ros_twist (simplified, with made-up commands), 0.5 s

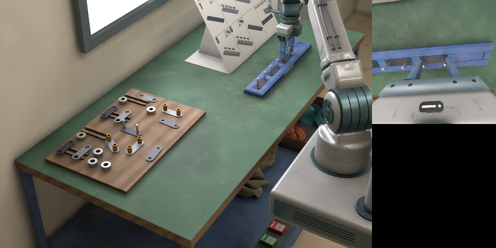R 445 -506 47, -1 0 -100, 0 -100 0, 58. Base. Camera -254 1257 1058, 44 -69 -58, -85 -53 -2

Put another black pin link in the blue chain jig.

twist: {linear: {x: 0.000, y: 0.001, z: 0.002}, angular: {x: 0.00, y: 0.00, z: 0.00}}
gripper: {position: 0.070}
cmd_vel: {linear: {x: 0.000, y: 0.000}, angular: {z: 0.000}}
